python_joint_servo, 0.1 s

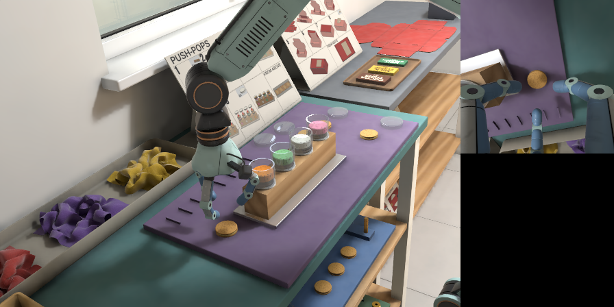R joints -38 46 83 -7 46 -1, 443 359 79, 0 -1 -100, 73 68 -1, 56, tips 0 -36 137, 31 18 138, -31 18 137. Torso joints 280. Base. Camera -99 985 651, 55 -68 -48, -81 -58 -10
arm.servo_j([-0.659, 0.801, 1.444, -0.118, 0.799, -0.012])
arm.gripper.move(0.056)
arm.move_thumb(0.000, -0.036, 0.137)
arm.move_index(0.031, 0.018, 0.138)
arm.move_middle(-0.031, 0.018, 0.137)
torso.move(0.280)
base.move(0.000, 0.000, 0.000)

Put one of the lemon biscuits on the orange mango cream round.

arm.servo_j([-0.655, 0.839, 1.445, -0.121, 0.757, 0.067])
arm.move_thumb(0.000, -0.037, 0.137)
arm.move_middle(-0.032, 0.018, 0.138)
